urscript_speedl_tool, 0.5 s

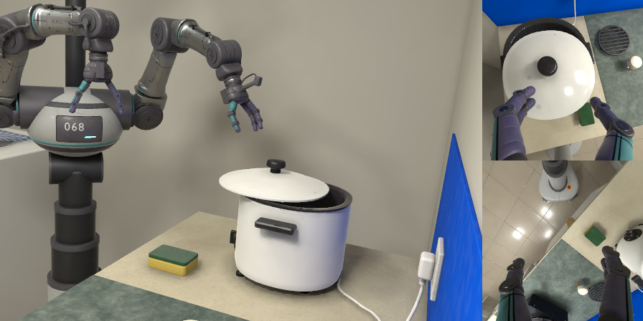R -290 144 1001, 0 100 0, 92 0 39, 83, tips 0 -50 96, 8 49 97, -8 49 97. L 27 162 1036, 38 88 -30, -60 -1 -80, 62, tips 0 37 96, 8 -36 97, -8 -36 97. Camera 481, 2 22 97, 100 -8 0

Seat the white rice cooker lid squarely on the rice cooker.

speedl(in_tool([0.000, 0.000, 0.000, 0.00, 0.00, 0.00]), a=5) # right
rq_move(0) # right
set_thumb([0.000, 0.000, 0.000]) # right
set_index([0.000, 0.000, 0.000]) # right
set_middle([0.000, 0.000, 0.000]) # right
speedl(in_tool([0.061, -0.046, 0.049, -0.04, 0.06, 0.09]), a=5) # left
rq_move(66) # left
set_thumb([0.000, 0.000, 0.000]) # left
set_index([0.000, 0.000, 0.000]) # left
set_middle([0.000, 0.000, 0.000]) # left
